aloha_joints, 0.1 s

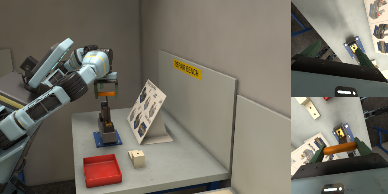R joints 151 -3 -87 65 -62 103 -13, 473 68 1140, 0 1 -100, -100 9 0, 89. L joints 165 70 -98 112 -62 115 -78, 382 372 1126, 1 0 -100, 82 -57 0, 110. Torso joints 364. Base. Camera 560 -1385 1546, 7 96 -28, 100 -8 -2
[2.873, 1.218, -1.710, 1.951, -1.084, 2.005, -1.360, 1.00, 2.627, -0.046, -1.518, 1.137, -1.086, 1.798, -0.221, 0.81, 0.364, 0.000, 0.000, 0.000]

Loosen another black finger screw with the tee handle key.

[2.873, 1.218, -1.710, 1.951, -1.084, 2.005, -1.360, 1.00, 2.670, -0.046, -1.583, 1.137, -1.027, 1.759, 0.264, 0.72, 0.364, 0.000, 0.000, 0.000]
